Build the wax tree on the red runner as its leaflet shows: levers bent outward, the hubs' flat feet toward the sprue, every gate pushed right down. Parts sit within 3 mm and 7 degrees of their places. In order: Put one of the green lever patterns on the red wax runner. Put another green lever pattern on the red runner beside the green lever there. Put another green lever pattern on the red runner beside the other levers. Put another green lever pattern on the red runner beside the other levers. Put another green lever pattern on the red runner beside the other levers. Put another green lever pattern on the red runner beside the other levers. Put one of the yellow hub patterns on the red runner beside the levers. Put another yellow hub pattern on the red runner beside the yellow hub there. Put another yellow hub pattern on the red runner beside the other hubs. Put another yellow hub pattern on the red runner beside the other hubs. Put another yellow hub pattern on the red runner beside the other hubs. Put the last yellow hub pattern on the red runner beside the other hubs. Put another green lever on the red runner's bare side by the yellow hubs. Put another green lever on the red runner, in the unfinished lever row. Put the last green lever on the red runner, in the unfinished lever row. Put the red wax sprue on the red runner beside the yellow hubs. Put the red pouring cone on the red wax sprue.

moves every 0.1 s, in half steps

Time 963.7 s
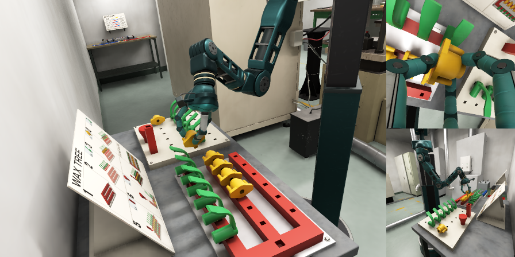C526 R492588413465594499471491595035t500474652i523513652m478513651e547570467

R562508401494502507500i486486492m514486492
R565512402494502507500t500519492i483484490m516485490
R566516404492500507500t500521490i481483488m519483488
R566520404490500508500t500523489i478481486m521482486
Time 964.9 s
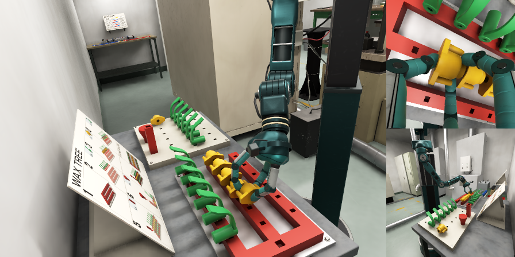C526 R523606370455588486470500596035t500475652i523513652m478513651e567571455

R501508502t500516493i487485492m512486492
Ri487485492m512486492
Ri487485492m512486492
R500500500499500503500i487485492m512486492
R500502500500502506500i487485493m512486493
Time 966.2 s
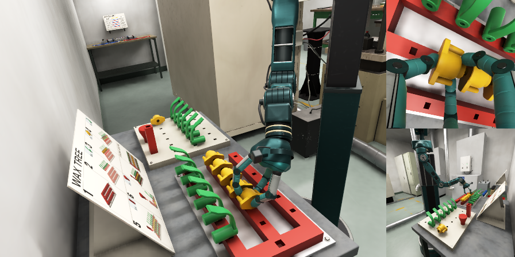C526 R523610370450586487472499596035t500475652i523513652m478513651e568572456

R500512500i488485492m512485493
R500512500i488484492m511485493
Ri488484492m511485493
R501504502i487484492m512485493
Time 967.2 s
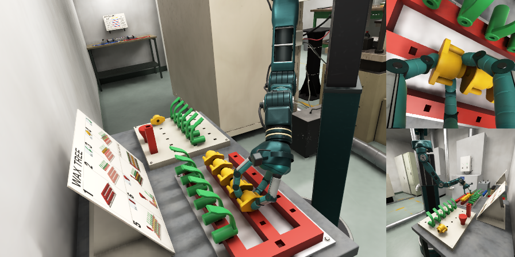C526 R523612370450586486472499596036t500475652i523513652m477513651e568572456

R498500501t500498500i502501500m499501500
Rt500497500i502501500m499501499
R501498502t500496500i503502500m497502500
R501498502t500488500i509505500m491505500
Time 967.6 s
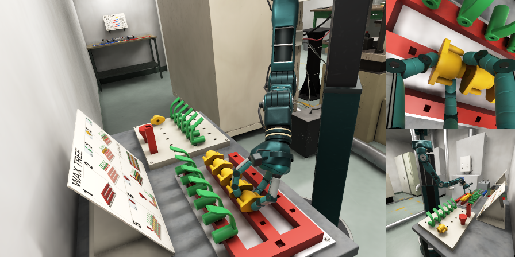C526 R523612370450586486472499596041t500472652i526515652m475514652e568572456

R500498500t500486501m491505501
Rt500491500
Rt500498500
Rt500501500
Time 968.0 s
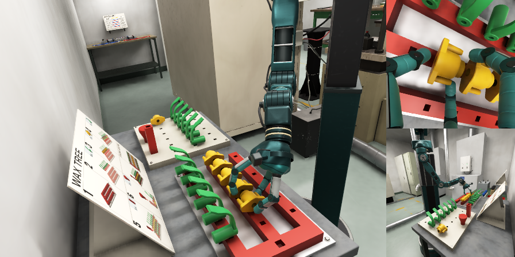C526 R523612370450586487472499596063t500459652i534520652m466519652e568572456

hold
R501488502
R503474503499500498500
R505464507500500496500
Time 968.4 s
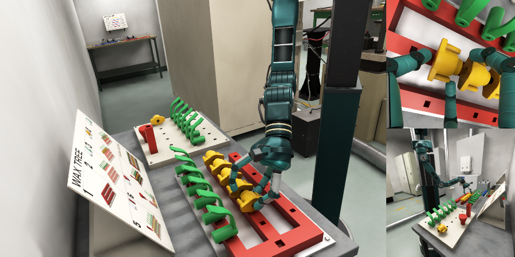C526 R523609370451586486472499596062t500460652i534520652m466520652e568572456

R503462514502502493500
R494462524503502492500
R484466536503500490500
R470470555505500490500
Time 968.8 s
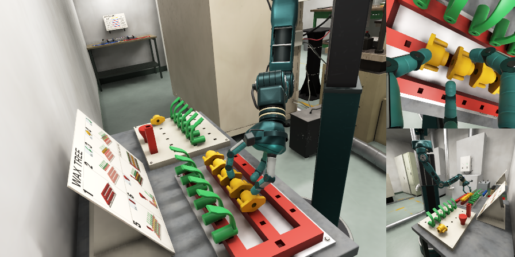C526 R522601376456589488472499596062t500460652i534520652m466520652e567572457

R455476573505500492500
R443480584505498492500
R436482589505498492500
R435486592506498493500
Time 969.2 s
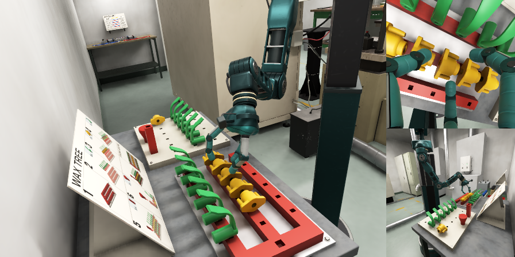C526 R510597394462592490471498596062t500460652i534520652m466520652e562573464

R437490591507498495500
R437494591507498495500
R437494593507498495500
R436496596505498496500
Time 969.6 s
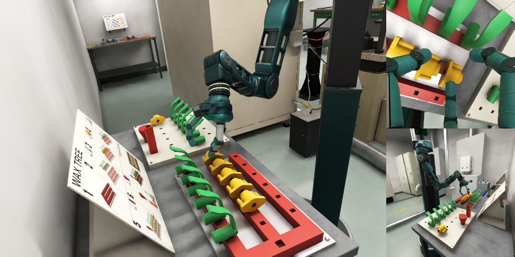C526 R498596413465593493468495595062t500460652i534520652m466520652e556574470

R438498595
R438498595504498499500
R440500594504498499500
R440502594
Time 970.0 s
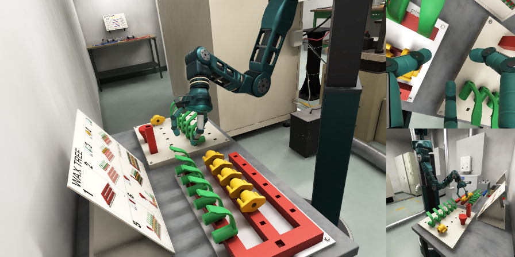C526 R485595432466594494467495594062t500460652i534520652m466520652e550574477

R443502595502498499500
R443504597
R444504599
R447506600501500502500
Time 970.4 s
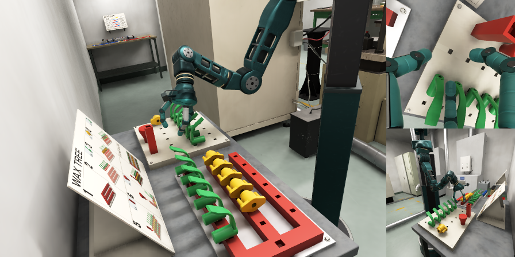C526 R473596453466594493466494594062t500460652i534520652m466520652e544573485

R447506600501498502500
R450508599501498502500
R450508599499498503500
R454510602500500504500
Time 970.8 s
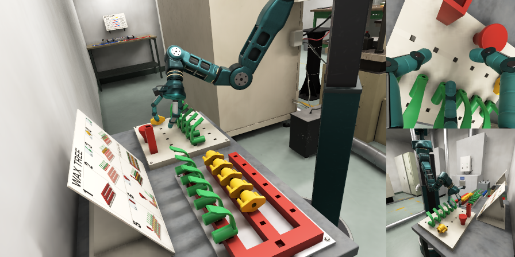C526 R463598473465593492464495593062t500460652i534520652m466520652e538570493

R452510602498500505500
R454512604498500505500
R456512603498500505500
R459512604498500505500
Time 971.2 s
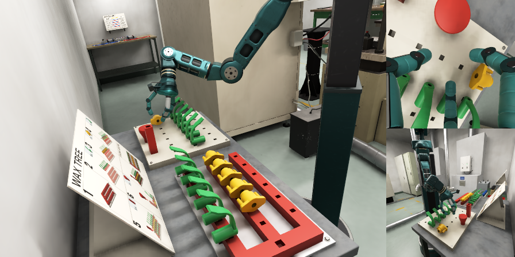C526 R455600492462592490464495593062t500460652i534520652m466520652e532566503

R461512603496500506500
R466512599496500506500
R471510591498500507500
R476508571500502506500
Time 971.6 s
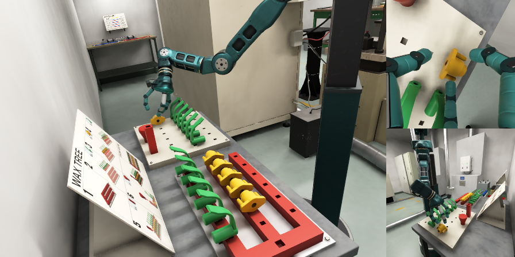C526 R447603514458590487464496593062t500460652i534520652m466520652e527559514

R484506547500502504500
R492504524
hold
hold
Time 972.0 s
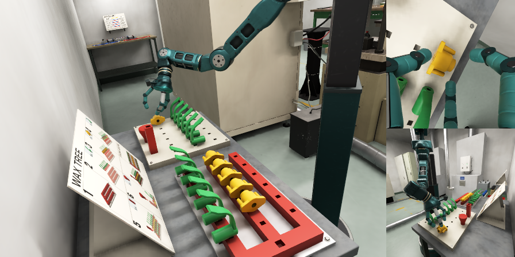C526 R445603519457589487465496594062t500460652i534520652m466520652e525556518

hold
R500510500
R499522503
R499538503497500499500
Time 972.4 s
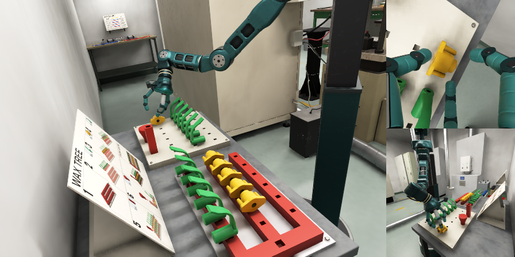C526 R445606519457589487465496594062t500460652i534520652m466520652e525556518

R500548500
R501544497
R501530497
R500514500
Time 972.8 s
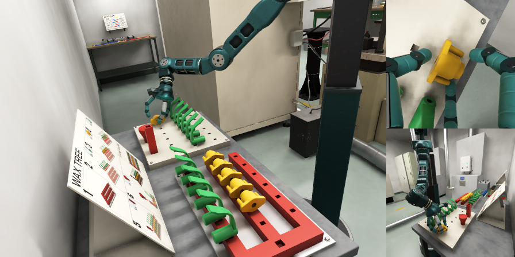C526 R445614519457589486465498594062t500460652i534520652m466520652e524555518

R500504500
hold
hold
Rt500504500i496498500m504498500
hold
